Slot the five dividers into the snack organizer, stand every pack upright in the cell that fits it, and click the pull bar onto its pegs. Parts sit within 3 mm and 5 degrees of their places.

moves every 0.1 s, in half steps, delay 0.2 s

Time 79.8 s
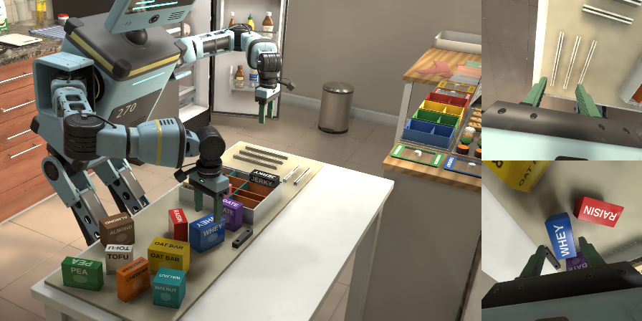C526 R486696563501600501429500571064e410635547 L531684714500600500452500412056e504623786

R499534502
R499534502498500499500
R500526500
R500516500500500500472
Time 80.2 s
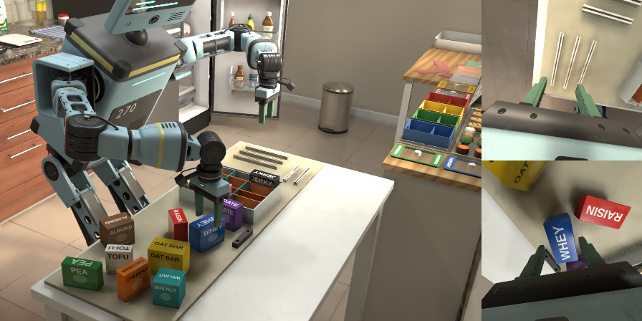C526 R486701563500600500429500571064e411637548 L531684714500600500452500412056e504624786

hold
hold
hold
R500496500
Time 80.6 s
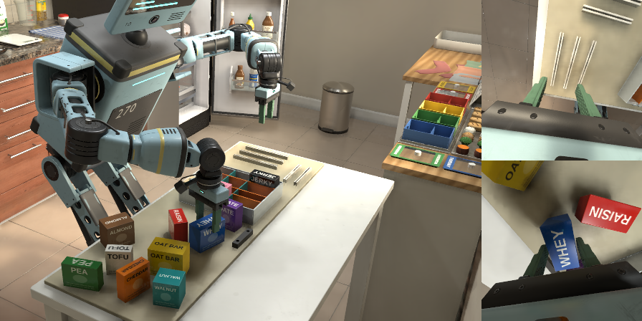C526 R486704563500600500429501571048e411637548 L531684714500600500452500412056e504624786

R500476500
R500452500
R503428499
R502414501
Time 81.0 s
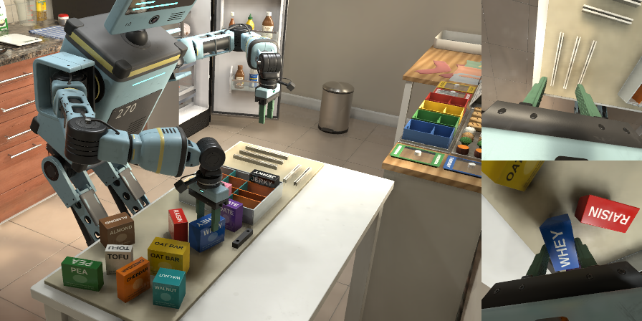C526 R486703563500600500429501571048e411637548 L531684714500600500452500412056e504624786

R502408501
R503416507500506500500
R520440532500530500500e523466512
R539470562500556500500
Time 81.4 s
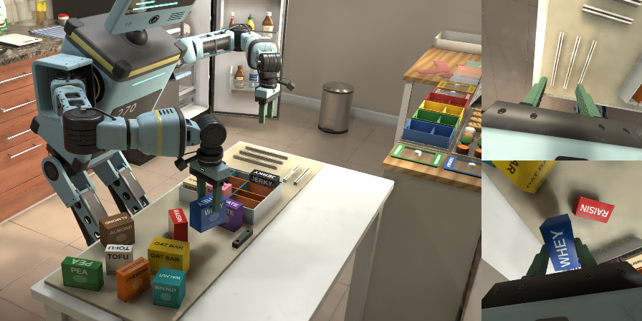C526 R486683563501600499430501571048e410628547 L531684714500600500452500412056e504624786

R552494579500572500500
R554506583500578500500
R551510584500578500500
R551510584501578498500
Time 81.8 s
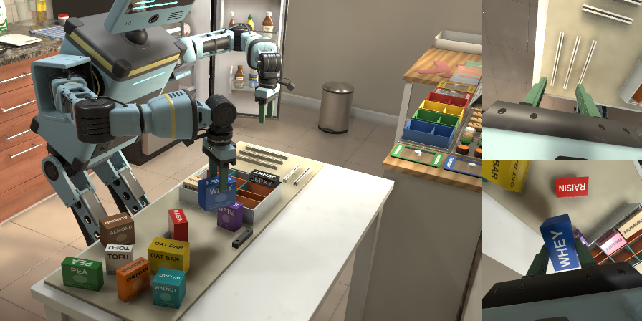C526 R495678576500600500466501594048e423625554 L531684714500600500452500412056e504623786

R552510582501578498500
R551508577500574500500e561498553
R540506560500558500500e550496545
R527504543500540500500e532498532
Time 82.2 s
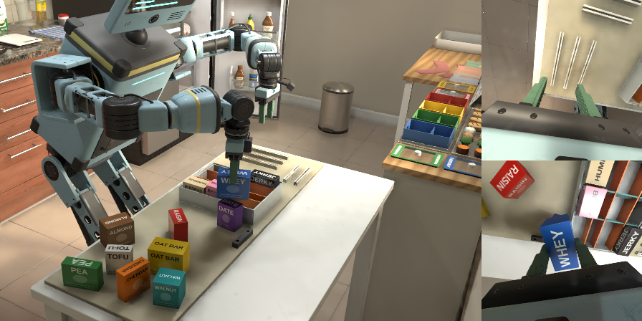C526 R504680592501600500516500599048e433626561 L531684714500600500452500412056e504623786

R512500522501522498500 Le499492497
R503500507
hold
hold
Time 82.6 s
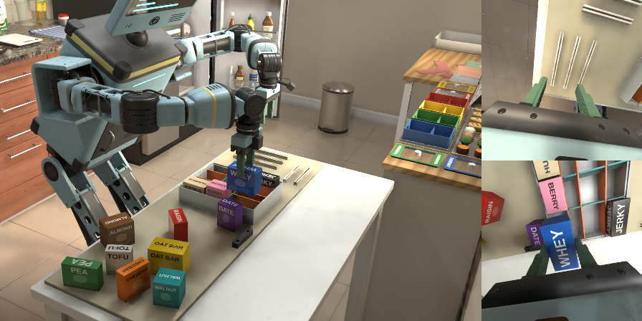C526 R511681602500600500547500588048e441626569 L531684715500600500452500412056e504624786

R500518500499500502500
R500536500498500503500
R499546502
R499542502
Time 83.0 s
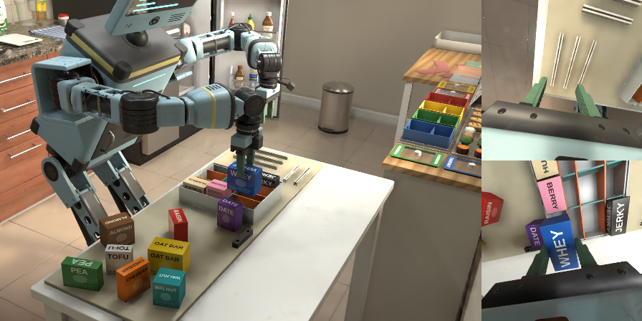C526 R511684602500600500547500588048e441628569 L531684714500600500452500412056e504623786

R499538502
R500534500
R500540500
R500546500
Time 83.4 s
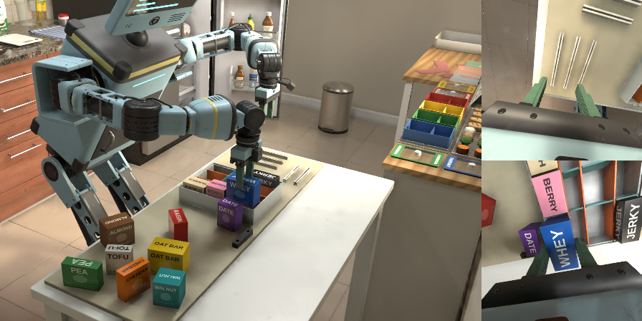C526 R511692602499600499547501588048e442631569 L531684714500600500452500412056e504623786

R500542500
R500532500
R500516500
hold
